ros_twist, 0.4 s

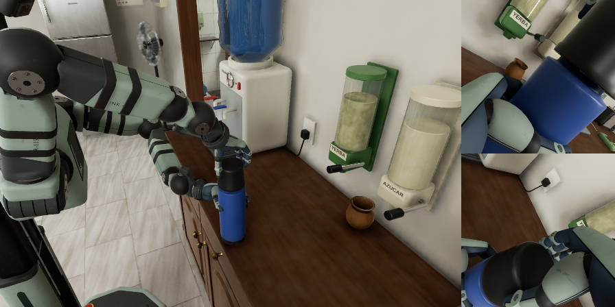R 493 -214 255, 1 0 -100, 92 38 1, 65, tips 14 1 105, 18 79 106, 3 79 105, -10 74 102. L 497 -221 135, 7 -100 1, -100 -7 0, 67, tips 12 1 104, 17 -81 106, 3 -75 106, -10 -76 103. Camera 263 -795 674, 32 79 -52, 92 -39 -3

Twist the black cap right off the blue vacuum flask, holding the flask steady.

right_twist: {linear: {x: 0.001, y: -0.001, z: 0.000}, angular: {x: -0.01, y: 0.00, z: 1.63}}
right_gripper: {position: 0.051}
right_thumb: {thumb_x: -0.003, thumb_y: 0.001, thumb_z: 0.000}
right_index: {index_x: 0.000, index_y: 0.000, index_z: 0.000}
right_middle: {middle_x: 0.000, middle_y: 0.000, middle_z: 0.000}
right_ring: {ring_x: 0.000, ring_y: 0.000, ring_z: 0.000}
left_twist: {linear: {x: 0.000, y: -0.002, z: -0.001}, angular: {x: 0.00, y: 0.00, z: 0.00}}
left_gripper: {position: 0.052}
left_thumb: {thumb_x: 0.001, thumb_y: 0.002, thumb_z: 0.001}
left_index: {index_x: 0.000, index_y: 0.000, index_z: 0.000}
left_middle: {middle_x: 0.000, middle_y: 0.000, middle_z: 0.000}
left_ring: {ring_x: 0.000, ring_y: 0.000, ring_z: 0.000}
